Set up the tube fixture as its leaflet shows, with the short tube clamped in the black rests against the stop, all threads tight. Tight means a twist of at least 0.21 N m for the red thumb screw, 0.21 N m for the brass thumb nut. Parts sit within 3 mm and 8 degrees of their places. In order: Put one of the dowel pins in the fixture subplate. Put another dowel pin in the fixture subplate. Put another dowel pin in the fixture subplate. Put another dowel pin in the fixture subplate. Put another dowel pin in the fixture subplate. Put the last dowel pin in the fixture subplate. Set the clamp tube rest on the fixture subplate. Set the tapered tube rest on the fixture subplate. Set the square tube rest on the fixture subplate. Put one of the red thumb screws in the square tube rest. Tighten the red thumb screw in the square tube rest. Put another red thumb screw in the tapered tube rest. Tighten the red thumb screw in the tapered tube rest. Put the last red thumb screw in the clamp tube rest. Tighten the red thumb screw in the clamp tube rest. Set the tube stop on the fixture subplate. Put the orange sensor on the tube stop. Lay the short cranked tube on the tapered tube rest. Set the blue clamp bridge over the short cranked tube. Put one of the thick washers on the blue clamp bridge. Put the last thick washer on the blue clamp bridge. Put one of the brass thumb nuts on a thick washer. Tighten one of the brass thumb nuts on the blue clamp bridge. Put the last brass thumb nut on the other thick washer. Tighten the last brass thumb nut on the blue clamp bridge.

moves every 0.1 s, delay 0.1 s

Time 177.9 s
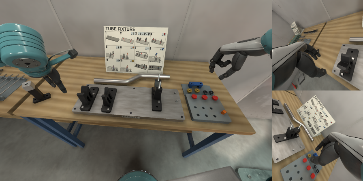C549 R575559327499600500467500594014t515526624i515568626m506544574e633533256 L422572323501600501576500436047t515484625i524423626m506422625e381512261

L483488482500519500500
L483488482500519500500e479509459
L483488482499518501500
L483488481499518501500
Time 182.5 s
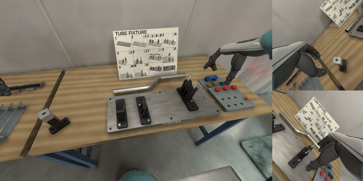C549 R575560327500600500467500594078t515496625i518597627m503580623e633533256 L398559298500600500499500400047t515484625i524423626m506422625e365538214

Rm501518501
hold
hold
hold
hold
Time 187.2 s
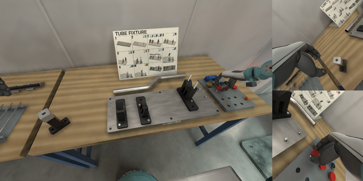C549 R621604354500600500466500594021t515527625i522563626m504564625e632541262 L398559298500600500499500400047t515484625i524423626m506422625e365538214

R487447497500488500500t501511498
R480449496500487500500t501512497i499492498m500497499
R471454495500487500500
R464460494499487500500
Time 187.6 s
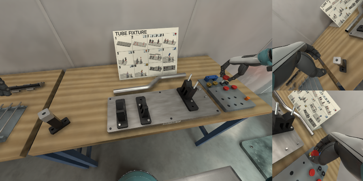C549 R616584353500600500452500588021t515527625i521563626m504564625e632539262 L398559298500600500499500400047t515484625i524423626m506422625e365538214

R457467493499487500500i500491497
R452473493500487500500
R449480492500487500500e494503516
R447485492500487501500
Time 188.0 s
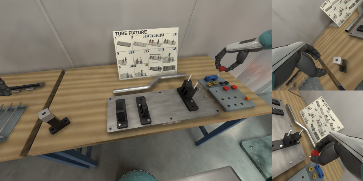C549 R598569350501600500436500577021t515527625i521563626m504564625e630541267 L398559298500600500499500400047t515484625i524423626m506422625e365538214

R446491491500487501500
R445495491499487501500
R445498491499487500500
R445501492500487500500
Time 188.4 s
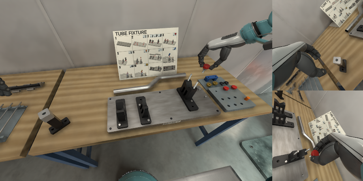C549 R572564346501600500421500561021t515527625i521563626m504564625e624544279 L398560298500600500499500400047t515484625i524423626m506422625e365538214

R445504491500488501500
R446506491500488501500
R446509491500487501500e476509527
R446510491500487500500e474507527
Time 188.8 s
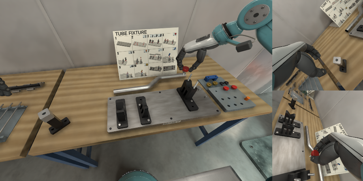C549 R548566343501600500411500545021t515527625i521563626m504564625e615549291 L398560298500600500499500400047t515484625i524423626m506422625e365538214

R446512491500487500500e472508526
R447514492500487501500
R447515492500487501500
R448517491500487500500
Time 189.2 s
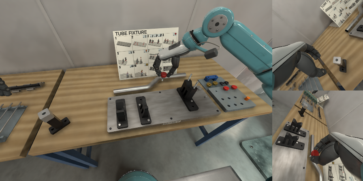C549 R525572339500600500404500527021t515527625i521563626m504564625e602553302 L398559298500600500499500400047t515484625i524423626m506422625e365538214

R448518491501488500500
R449520492500488501500
R450523492500487501500
R451525492500487501500
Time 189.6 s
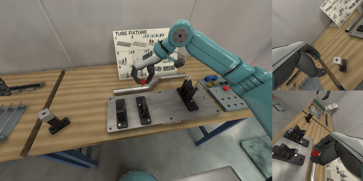C549 R505579336500600500401500511021t515527625i521563626m504564625e589557308 L398559298500600500499500400047t515484625i524423626m506422625e365538214

R453528492500487500500
R458531493501488500500
R469532495501490501500
R481530497500493501500
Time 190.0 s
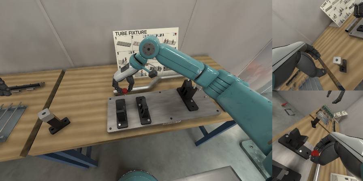C549 R485591333501600500400501491021t515527625i521563626m504564625e571562312 L398559298500600500499500400047t515484625i524423626m506422625e365538214

R491518499500496501500
R498506499
Re502497501
hold
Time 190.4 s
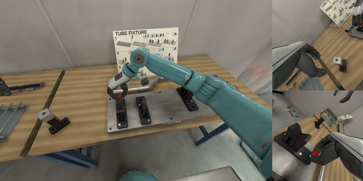C549 R480599332500600500401500484021t515527625i521563626m504564625e567566311 L398559298500600500499500400047t515484625i524423626m506422625e365538214

hold
R500501500500500499500
R499503500
R499507499500500499500
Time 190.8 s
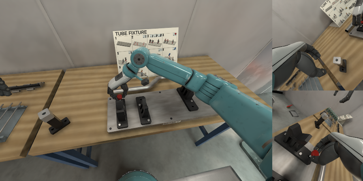C549 R480599332500600500401500484021t515527625i521563626m504564625e567566311 L398560298500600500498500400047t515484625i524423626m506422625e365538214

R500511499
R500512500
R500511500
R500507500
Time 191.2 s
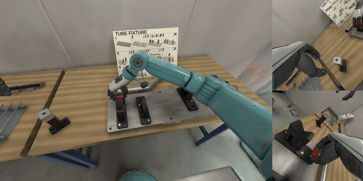C549 R479604332501600500401501484021t515527625i521563626m504564625e566567311 L398560298500600500499500400047t515484625i524423626m506422625e365538214

hold
hold
R500501501500503500500t500510498i499493498
R500501501500509500500t500509498
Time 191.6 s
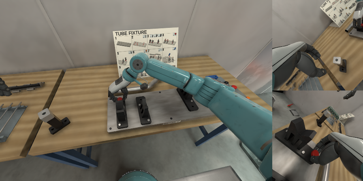C549 R479605332501600500401501484021t515527625i521563626m504564625e566568311 L398560298500600500499500400047t515484625i524423626m506422625e365538214

R501501500500523500500t500508498i499494499m500498499
R501501501500536500500
R501501501500542500500t501507498
R500501500501544500500i500494498
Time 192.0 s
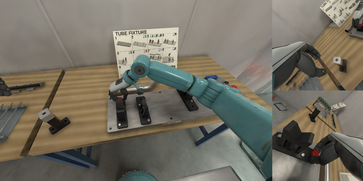C549 R479605332501600500401501516021t515527624i521564626m504564625e570570309 L398560298500600500498500400047t515484625i524423626m506422625e365538214

R501501500501544499500t501506499
R501501500500542500500t500505499i500495499m500498499
R501501500500529500500t500502500i499498500m500499500
Rt500499500i499500500m500501500
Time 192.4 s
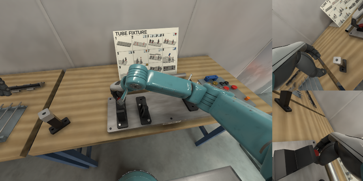C549 R479605332501600500430501571022t515527624i522564626m504564625e567574308 L398560298500600500499500400047t515484625i524423626m506422625e365538214

R501501500500484499500t500499500i499501500m500501500
R501501500499461499500t500498500i500502500m500502500
R501501500499450500500t500497500i500502500m500503500
R500500499499447501500t500495500i500505499m500505500
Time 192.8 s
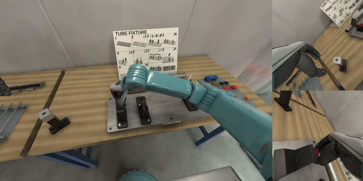C549 R480606332502600500419502559025t514526624i521567627m504566625e569572308 L398560298500600500498500400047t515484625i524423626m506422625e365538214

R499499500499447501500t500497500i500506499
R499498501499448501500i500504499
R499498501499448501500t501500500i500501500
R499498500499448501500i500498500
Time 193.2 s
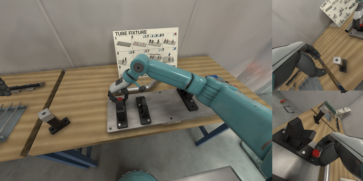C549 R480606332502600500401502486034t514522624i521573626m504571625e567567311 L398559298500600500499500400047t515484625i524423626m506422625e365538214

R499499500500448501500
R499500500500448500500
R499500499500448500500e440472497
R499500499500451500500e440466492
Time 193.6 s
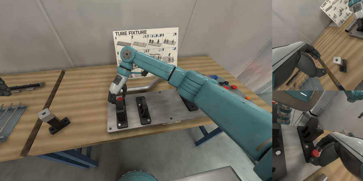C549 R480606332501600500439500421034t515522624i521571626m504571625e547561313 L398559298500600500499500400047t515484625i524423626m506422625e365538214

R500499501500470499500
R500499501501489499500
R501500501
hold
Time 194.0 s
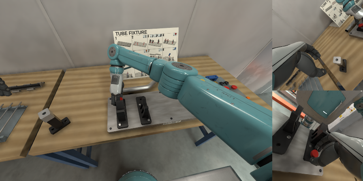C549 R479605332501600499481499402033t515522624i521571626m504571625e530552310 L398560298500600500499500400047t515484625i524423626m506422625e365538214

Rt500503500i500496500m500497500
R499500500501501500500t500505500i500494500m500495500
R500499500501502501500t500505500i500494500m500495500
R501500501501503501500t500505500i500496500m500495500e509498504
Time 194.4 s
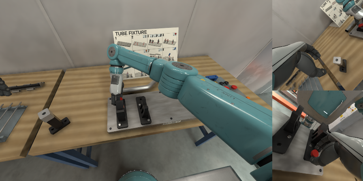C549 R479605332501600500481501402028t515525624i521568626m504568625e531552310 L398560298500600500499500400047t515484625i524423626m506422625e365538214

Rt500506498i500495498m500498499
R500500500500502500500t502519494i500486496m500495498
R500500500500506500500t504530488i499479492m500492496
R500500500500522500500t504528490
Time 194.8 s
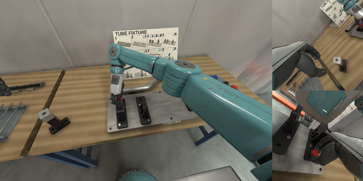C549 R480605333500600501478501403021t515528624i521565625m504564625e533551311 L398560298500600500499500400047t515484625i524423626m506422625e365538214

R500500500500539500500m500493498
R500499500500548501500t504526491i499480493e560512509
R500499500500549501500t504524492i500483494m501495498
R501500500500549501500t503520493i500485495m501496498
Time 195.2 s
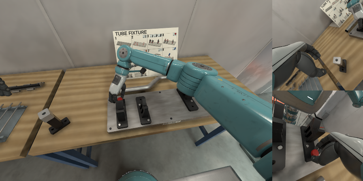C549 R479605333501600502434502425019t514529624i521565625m504562624e551556315 L398560298500600500498500400047t515484625i524423626m506422625e365538214

R501500500500549501500t503517495i499487496m501497499
R500500500500548502500t503515496i498488497m500498499
R500500500500546502500t504513497i499490497
R500500499500545501500t503512497m500498499e515509495
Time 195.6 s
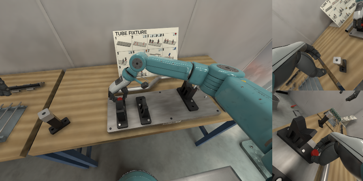C549 R480605333501600501401501487020t514529624i521565626m504563625e570557314 L398559298500600500498500400047t515484625i524423626m506422625e365538214

R500500499500547500500t503511497i499491497
R500500500500548501500i499490497
R500500500501548501500
R500500500501537501500t501505499i500495499m500499500
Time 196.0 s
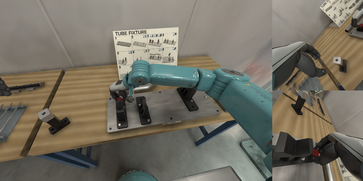C549 R480605332501600501415500553021t514529624i521565626m504564625e573560312 L398559298500600500498500400047t515484625i524423626m506422625e365538214

R499500500501520500500t499500500i501500500m500501500
R500500500500493499500t500499500i500501500
R500501500500467499500t500499500i500502500m500502500
R500501500500455499500t501498500i500502500m500502500
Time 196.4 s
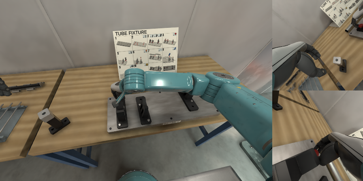C549 R480605332500600501433499574023t513527624i522566626m504565625e569563312 L398559298500600500499500400047t515484625i524423626m506422625e365538214

R500500501500453499500t500496500i500504500m500504500e508484503
R500499501499454500500t501496500m500504500
R500499501499455500500
R500500501500455500500t501499500m500502500
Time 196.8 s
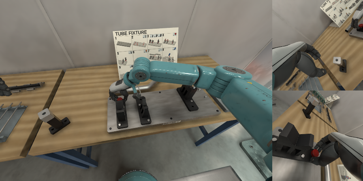C549 R480606333501600501401501516031t514524624i522570626m504569625e573558313 L398560298500600500498500400047t515484625i524423626m506422625e365538214

R500499501500452499500
R499500500500449499500t500504500i499495499m500497500
R499500500500448500500t500505500i499493499m500496500
R499500500500448499500t500505500i500494500m500496500
